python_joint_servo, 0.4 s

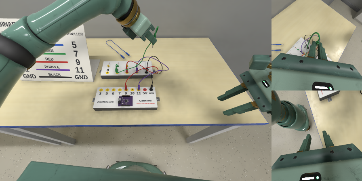R joints 66 80 -42 136 138 -104 -2, 367 -262 183, 0 35 -94, 100 0 0, 40. L joints 95 24 -66 100 99 -83 38, 582 -21 260, 36 -58 -73, -85 -52 0, 9. Torso joints 216. Base. Head 5 56. Camera 192 6 487, 56 5 -83, 9 -100 0
right.servo_j([1.159, 1.389, -0.726, 2.377, 2.410, -1.808, -0.040])
right.gripper.move(0.040)
left.servo_j([1.658, 0.427, -1.149, 1.740, 1.720, -1.447, 0.662])
left.gripper.move(0.009)
torso.move(0.216)
base.move(0.000, 0.000, 0.000)
head.move(0.086, 0.977)

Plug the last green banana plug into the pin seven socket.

right.servo_j([1.160, 1.388, -0.727, 2.377, 2.410, -1.809, -0.038])
left.servo_j([1.472, 0.673, -1.121, 2.016, 1.617, -1.331, 0.620])
left.gripper.move(0.000)
